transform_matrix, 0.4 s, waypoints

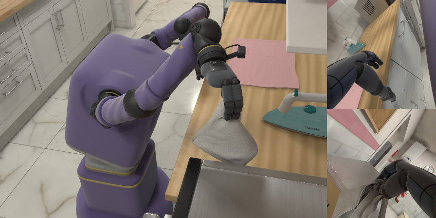R 611 -560 1274, 19 -46 -87, 32 -81 50, 0, tips 17 35 103, 26 48 105, 7 48 105. L 392 118 946, 7 8 -99, -69 73 1, 75, tips 17 5 106, 26 -86 107, 7 -86 107. Camera 656 -1144 1730, -25 76 -61, 96 27 -6
right matrix: 0.928 0.318 0.193 0.611 0.372 -0.808 -0.457 -0.560 0.010 0.496 -0.868 1.274; gripper: 0.000; thumb: 0.017 0.035 0.103; index: 0.026 0.048 0.105; middle: 0.007 0.048 0.105
left matrix: -0.722 -0.688 0.070 0.392 -0.683 0.726 0.082 0.118 -0.108 0.012 -0.994 0.946; gripper: 0.075; thumb: 0.017 0.005 0.106; index: 0.026 -0.086 0.107; middle: 0.007 -0.086 0.107

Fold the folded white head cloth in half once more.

right matrix: 0.940 0.315 0.128 0.594 0.340 -0.880 -0.333 -0.503 0.008 0.357 -0.934 1.269; thumb: 0.019 0.043 0.100; index: 0.026 0.042 0.102; middle: 0.007 0.046 0.104
left matrix: -0.723 -0.688 0.067 0.392 -0.683 0.726 0.083 0.118 -0.106 0.014 -0.994 0.946; index: 0.026 -0.085 0.106; middle: 0.007 -0.085 0.107
